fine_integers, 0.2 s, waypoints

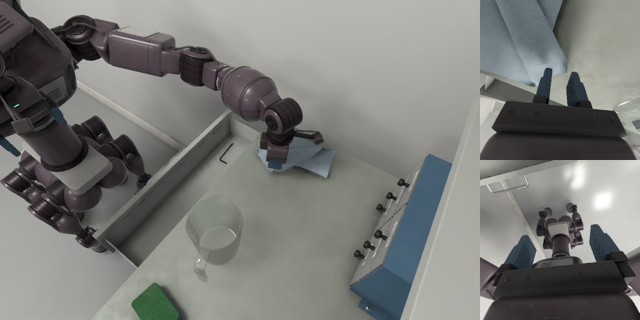R 523 -83 1136, 0 0 -100, 0 -100 0, 94. L 906 290 930, -1 0 -100, 43 -90 0, 28. Camera 1100 -144 1565, -35 47 -81, 81 59 -1
52307,-8349,113623,31414,1,1,9400,90577,28986,93021,30608,6951,-104,2805

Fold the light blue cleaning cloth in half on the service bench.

52337,-8365,113577,31416,3,-5,9400,91028,28170,91545,30615,6943,-117,2805
